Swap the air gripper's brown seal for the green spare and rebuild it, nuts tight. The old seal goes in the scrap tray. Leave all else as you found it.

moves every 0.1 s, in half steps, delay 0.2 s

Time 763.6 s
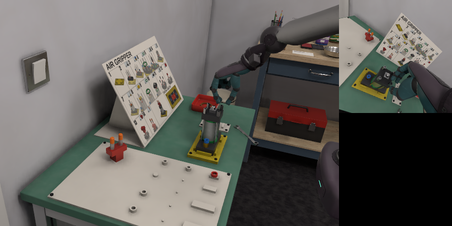C527 R551608479501600499406501534015t515532624i523561625m506561625r490540566l479539560e642515430

R498496502499398504500
R498496502499380504500
R498498502500364502500
R500498502500354502500
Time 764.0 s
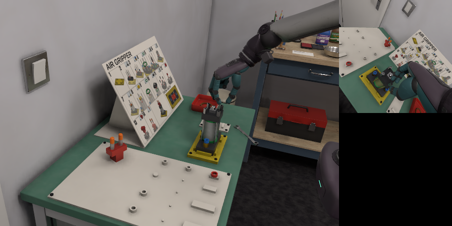C527 R551608479501600500401501485015t515532624i523561625m506561625r490540566l479539560e632516435

R502500502498350502500
R502500502498348500500
R502508500498348500500
R502514500498348498500
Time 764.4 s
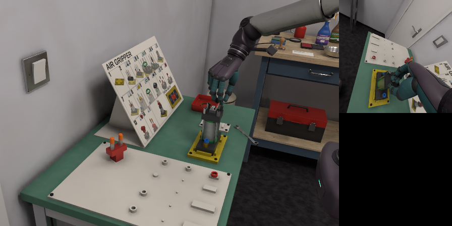C527 R550608479500600501441501420015t515532624i523561625m506561625r490540566l479539560e616520446

R504522501498362498500
R504526501498382498500
R502520500498418498500
R502512500t500502500i500497500m500497500
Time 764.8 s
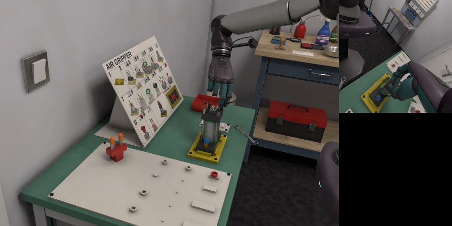C527 R550610480499600500516500401015t515532624i523561625m506561625r490540566l479539560e604527454

Rt500504500i500496500m500496500
Ri500496500m500496500
Rt499504500i500495500m500495500
Rt499503500i500495500m500495500
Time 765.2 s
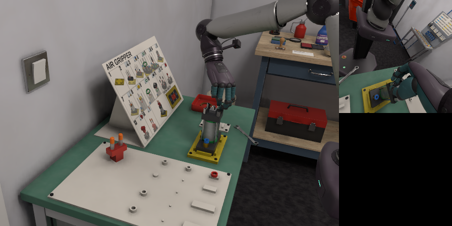C527 R550613480500600499542500409009t516534624i523559625m506559625r490540566l479539560e601529455

Rt500504500i500495500m500495500
Rt500501499i500499499m500499499
Rt501506498i499498499m500498498r500500499l500500499
Rt501510496i499497498m500496497r500500497l501500497
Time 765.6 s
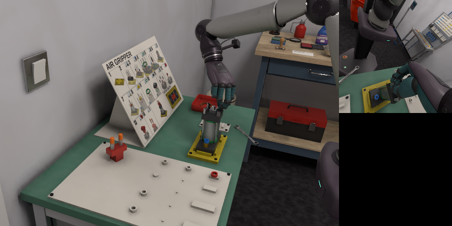C527 R550613479500600499542500409004t515536625i524554626m506555626r490540566l479539560e601529455

Rt501511496i499496498
R502498500500502500500t501510497i499495498m500495498r500500497
R502498498500536500500r500500497l501500498
R504498499500582500500l500500498
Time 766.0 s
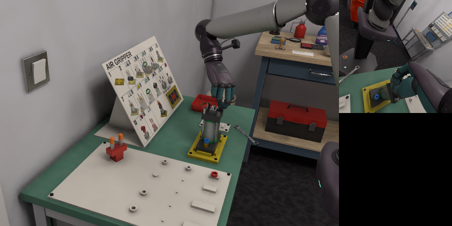C527 R550613480500600500542500409002t515538623i524554625m506555625r490540563l479539557e601529455

R504498501502622500500r500500497l500500498
R504498501500642500500r500500497l500500498e567458462
R504498501500652502500
R502498500500654502500i499496499r500501497l500501498
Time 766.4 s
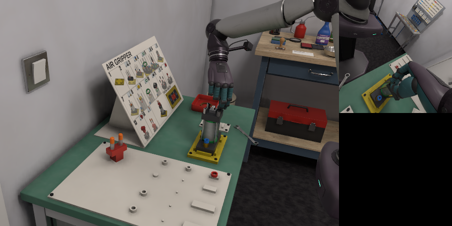C527 R550613480500600501490501400002t515538624i524554625m506555625r490540560l479539554e607525453

R502498500500650502500
R502498500498644502500
R504502501498630502500t502510497i499497499m499494497r499501499l500501498
R504504501498616500500
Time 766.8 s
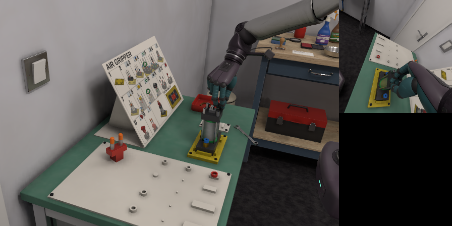C527 R550612479500600500421500439002t514538624i523553625m507556626r490541557l479540552e621518442

R504500501500598500500
R502500500500582500500t501511497i499496499m499494498r500501499
R502500500502572500500t501509498m499495498l500501500
R502500500502564500500t501507498i499496499r500501499
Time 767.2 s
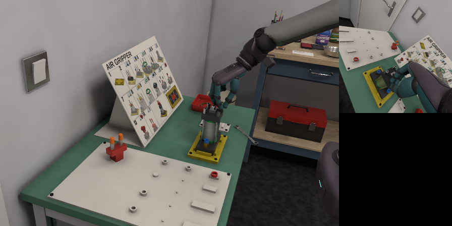C527 R551613479500600499400500493001t516539624i523554625m506555625r490542556l478541551e633515434

R502500500502560500500t501508497i499495498
R502500500500558500500t500509497
R502500500500558500500i499494497m500495497
R500500500500558502500t500509497m500494497
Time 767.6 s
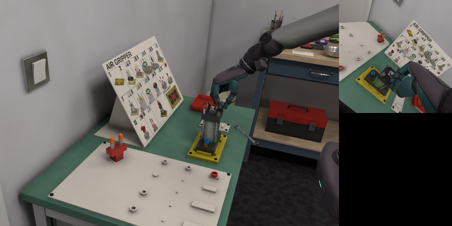C527 R551613479501600500404501528000t516539624i524554626m505554625r490543556l478542551e639515431

R500500500500558502500i498493498
R500500500500556502500
R500500502500556500500
R500500502502558500500
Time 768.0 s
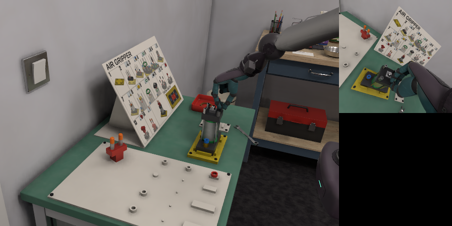C527 R551613479500600499417501556000t516540624i524554626m506554625r490543556l478542551e642515430

R500500502502560500500
R500500502502562500500
R502500502502566500500
R502500502500570500500
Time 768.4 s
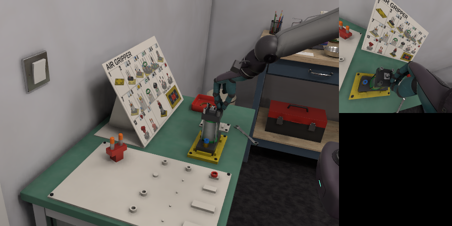C527 R551613479500600499438500579000t516539624i524554626m506554625r490543556l478542551e640515431

R502500502500582500500
R502500502500596500500
R502500502500614500500
R502500502500630498500t500510496m500496498
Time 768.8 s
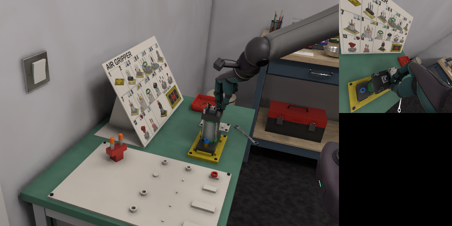C527 R550613479499600499477500597000t516539624i524554626m506553625r490543556l478542551e633515431

R502500502500642498500
R502500502500650498500
R502500502500654498500
R502500500498654498500
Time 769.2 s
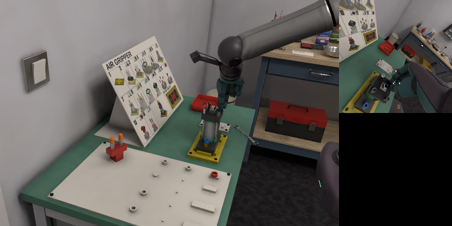C527 R550613479499600500548501588000t515538624i523553625m506553625r490543556l478542551e615519431

R504500501498654500500
R504500501498650500500t500510497i499497498m500497499
R502500500498616500500t500504499i500499500m500499500
R502500500496570498500t500499500i500501500m500501500
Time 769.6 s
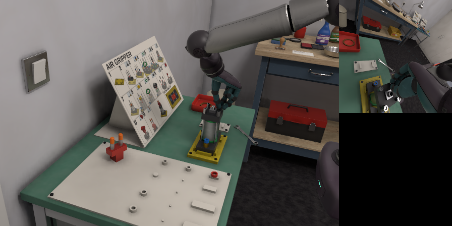C527 R550613479499600501597501522000t515538624i523553625m506553625r490543556l478542551e597527434

Rt500497500i500503500m500503500
Rt500495500i500505500m500505500
hold
R502498500500502502500m500503500
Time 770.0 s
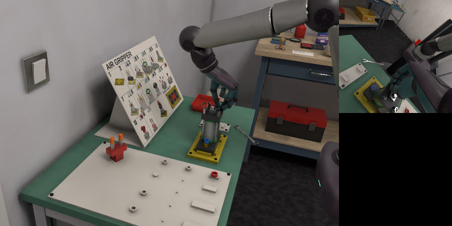C527 R550613479501600500600499492007t515534624i524556625m506556625r490543556l478542551e593530437

Rt501500500i500504500m500502500r500500501l500500501
Rt500501500
Rm500502500r500498503l500500502
Rt499500500r500497504l501498504
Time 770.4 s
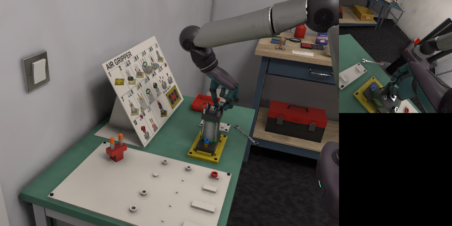C527 R550613479500600500600500491012t515533624i524560625m506559625r490543557l478542551e593530437

Rt500499500r500498506
Rm501501500l501498505
Rr500500503
Rr500500502l501499503
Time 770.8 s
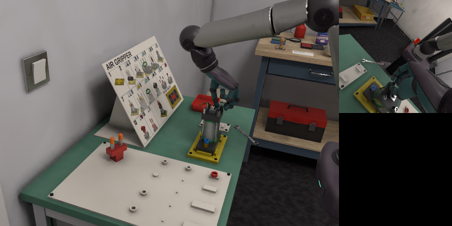C527 R550613479500600500600500491014t515533624i524561625m506561625r490540562l478540556e593530437

R502500500500498500500r500500502l500500502
R502492502500484500500r500500502
R502484502500464500500l500500501
R502476500500428500500r500500501
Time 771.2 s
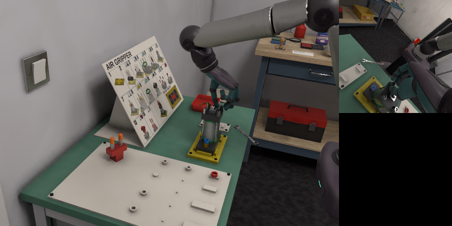C527 R550613479500600500600500493014t515532624i524561625m507561625r490540565l478539559e593530437

R504474499500392500500
R502480498500368500500
R502486498500354500500
R502494500502350500500
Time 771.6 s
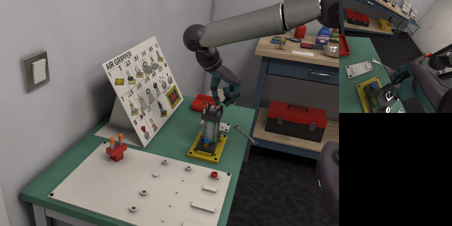C527 R550609479499600499591501541014t515532624i524561625m507561625r490540566l478539560e602525433

R502496500502348500500
R504498499502348500500
R504498499502348500500
R504498499502352500500
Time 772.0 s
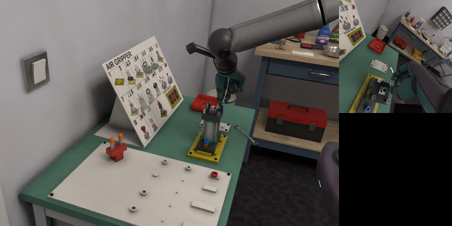C527 R550609479500600499532501595014t515532624i524561625m507561625r490540566l478539560e621517431

R504498499502360502500
R504498499502378502500
R504498501502398502500
R504498502502416502500
